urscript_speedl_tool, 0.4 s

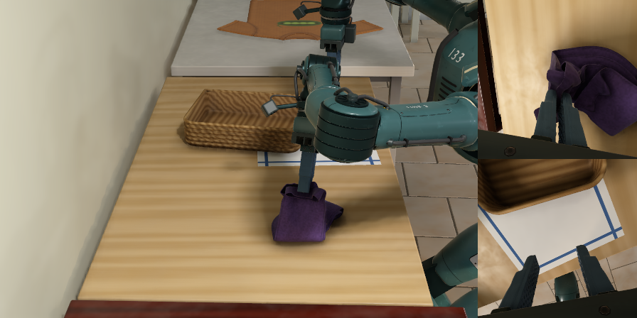R 204 597 1657, 0 100 0, 27 0 96, 46. L 108 662 1240, -15 89 -43, 29 45 84, 5. Base. Camera 758, -1 44 90, 100 2 0

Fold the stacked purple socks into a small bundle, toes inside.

speedl(in_tool([0.000, 0.000, 0.000, 0.00, 0.00, 0.00]), a=5) # right
rq_move(148) # right
speedl(in_tool([-0.006, 0.059, -0.009, 0.16, 0.11, 0.16]), a=5) # left
rq_move(255) # left
set_base([0.000, 0.000, 0.000])
